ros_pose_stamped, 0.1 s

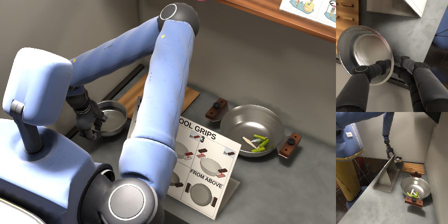R 558 226 94, 27 1 -96, -96 0 -27, 0, tips 0 -12 176, 15 8 177, -15 7 178. Base. Camera -450 -597 1549, 61 31 -73, 44 -90 -1
pose: {position: {x: 0.5578, y: 0.2257, z: 0.0938}, orientation: {x: -0.699, y: 0.702, z: -0.092, w: 0.098}}
gripper: {position: 0.0000}
thumb: {thumb_x: 0.0000, thumb_y: -0.0121, thumb_z: 0.1759}
index: {index_x: 0.0152, index_y: 0.0085, index_z: 0.1770}
middle: {middle_x: -0.0152, middle_y: 0.0067, middle_z: 0.1776}
base: {forward: 0.0000, left: 0.0000, turn_left: 0.000}

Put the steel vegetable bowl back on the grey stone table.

pose: {position: {x: 0.5346, y: 0.2275, z: 0.0797}, orientation: {x: -0.707, y: 0.697, z: -0.081, w: 0.090}}
thumb: {thumb_x: 0.0000, thumb_y: 0.0081, thumb_z: 0.1659}
index: {index_x: 0.0152, index_y: -0.0111, index_z: 0.1664}
middle: {middle_x: -0.0152, middle_y: -0.0126, middle_z: 0.1674}
base: {forward: 0.0001, left: 0.0001, turn_left: 0.000}
